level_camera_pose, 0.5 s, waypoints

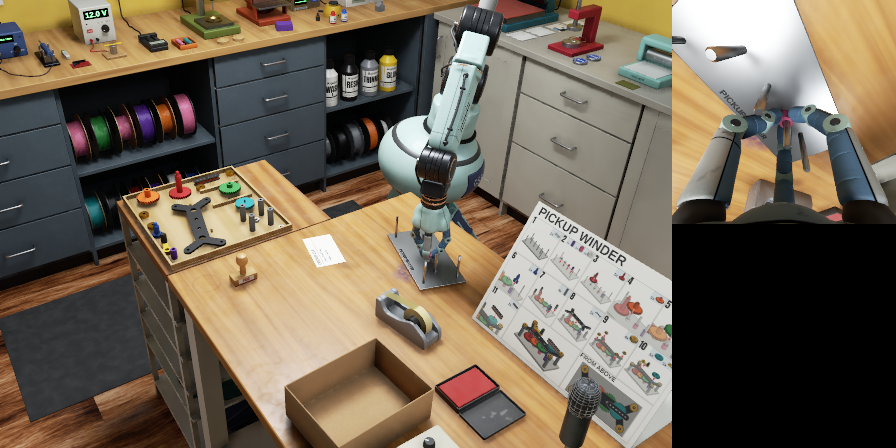R 236 991 1333, 0 100 0, 71 0 -71, 10, tips 0 -10 146, 13 7 146, -12 7 146. Base. Camera 1824, 0 56 83, 100 -1 0
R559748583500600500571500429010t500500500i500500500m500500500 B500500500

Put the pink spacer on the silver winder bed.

R559749583500600500571500429009t500499500i501501500m499501500
